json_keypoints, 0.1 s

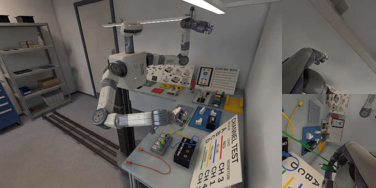R 598 -213 246, 69 46 -56, -53 85 5, 1, tips 18 35 106, 18 57 108, 7 45 63, -10 43 56, -22 42 51. L 509 245 722, 34 -93 -14, -92 -36 16, 96, tips 15 12 123, 21 -106 124, 4 -106 125, -13 -107 122, -28 -104 102. Base. Camera 763 -825 722, -55 72 -43, 81 58 -6
{"right": {"points": [515.3, -268.1, 313.7, 603.3, -222.0, 245.5, 592.2, -204.0, 246.6], "thumb": [17.7, 34.7, 105.9], "index": [18.4, 57.1, 107.7], "middle": [6.7, 44.7, 63.0], "ring": [-10.0, 43.0, 55.8], "little": [-22.0, 42.1, 50.7]}, "left": {"points": [467.9, 356.3, 738.6, 455.3, 223.8, 731.6, 561.9, 265.5, 712.6], "thumb": [15.0, 12.0, 123.1], "index": [21.1, -105.6, 124.2], "middle": [4.0, -106.2, 125.3], "ring": [-12.6, -106.9, 121.5], "little": [-28.2, -104.4, 102.2]}, "base": [0.0, 0.0, 0.000]}

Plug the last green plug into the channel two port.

{"right": {"points": [525.8, -254.6, 243.1, 621.9, -204.3, 190.8, 611.6, -187.2, 192.1], "thumb": [19.6, 48.4, 99.0], "index": [21.4, 44.9, 100.5], "middle": [6.7, 44.8, 63.0], "ring": [-10.4, 42.6, 55.9], "little": [-21.3, 41.3, 51.3]}, "left": {"points": [468.2, 355.9, 738.2, 455.6, 223.4, 731.3, 562.2, 265.0, 712.2]}, "base": [-0.1, 0.0, 0.000]}
